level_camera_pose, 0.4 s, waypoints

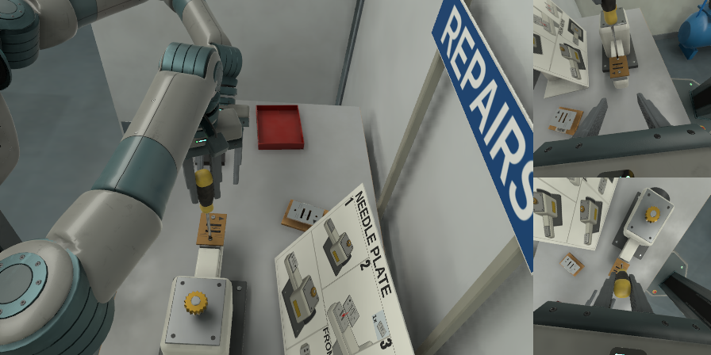R -84 607 492, 1 100 0, -95 1 -31, 29. L -78 741 645, -2 74 -67, -100 0 3, 70. Base. Camera 870, 3 75 66, 100 -4 0
R479652373501600500405501469029 L481685411498574433400500503070 B500500500

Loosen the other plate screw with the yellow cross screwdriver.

R479652373500600500417500444000 L481685411498575434400500503070
